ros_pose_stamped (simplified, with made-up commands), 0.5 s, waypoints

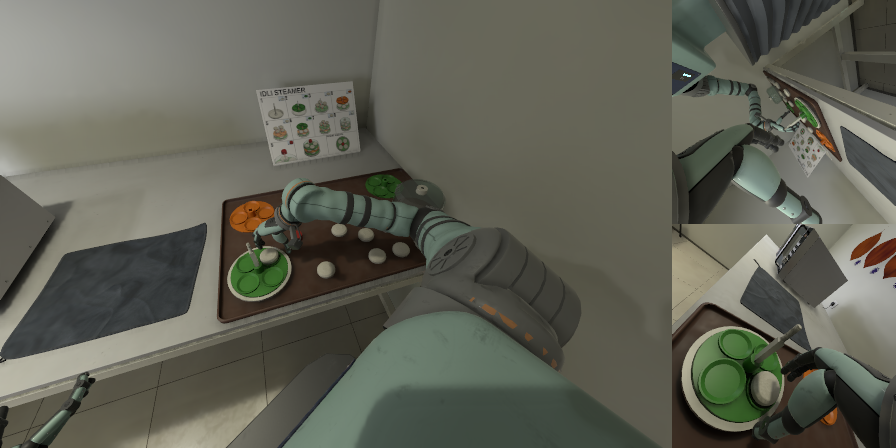R 425 -188 1072, 2 -1 -100, 83 56 1, 65, tips 13 1 105, 18 79 105, 3 78 105. L 369 225 1140, 90 -38 -21, 39 92 0, 81, tips 13 10 103, 18 -89 104, 3 -90 105. Base. Head -44 47. Camera 53 -54 1551, 49 -47 -73, -69 -72 1
right_pose: {position: {x: 0.4252, y: -0.1875, z: 1.0716}, orientation: {x: 0.468, y: 0.884, z: -0.001, w: 0.009}}
right_gripper: {position: 0.0652}
right_thumb: {thumb_x: 0.0127, thumb_y: 0.0007, thumb_z: 0.1048}
right_index: {index_x: 0.0181, index_y: 0.0786, index_z: 0.1054}
right_middle: {middle_x: 0.0033, middle_y: 0.0784, middle_z: 0.1054}
left_pose: {position: {x: 0.3695, y: 0.2245, z: 1.1402}, orientation: {x: 0.155, y: 0.763, z: -0.127, w: 0.615}}
left_gripper: {position: 0.0806}
left_thumb: {thumb_x: 0.0127, thumb_y: 0.0104, thumb_z: 0.1033}
left_index: {index_x: 0.0178, index_y: -0.0891, index_z: 0.1042}
left_middle: {middle_x: 0.0034, middle_y: -0.0896, middle_z: 0.1052}
base: {forward: 0.0000, left: 0.0000, turn_left: 0.000}
head: {pan: -0.763, tilt: 0.816}

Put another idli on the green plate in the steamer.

right_pose: {position: {x: 0.3562, y: -0.2383, z: 1.0917}, orientation: {x: 0.320, y: 0.948, z: 0.002, w: 0.002}}
right_gripper: {position: 0.0675}
right_thumb: {thumb_x: 0.0128, thumb_y: -0.0010, thumb_z: 0.1048}
right_index: {index_x: 0.0181, index_y: 0.0796, index_z: 0.1054}
right_middle: {middle_x: 0.0034, middle_y: 0.0796, middle_z: 0.1053}
left_pose: {position: {x: 0.3685, y: 0.2234, z: 1.1407}, orientation: {x: 0.155, y: 0.762, z: -0.126, w: 0.615}}
left_thumb: {thumb_x: 0.0127, thumb_y: 0.0103, thumb_z: 0.1033}
left_index: {index_x: 0.0178, index_y: -0.0890, index_z: 0.1043}
left_middle: {middle_x: 0.0034, middle_y: -0.0895, middle_z: 0.1053}
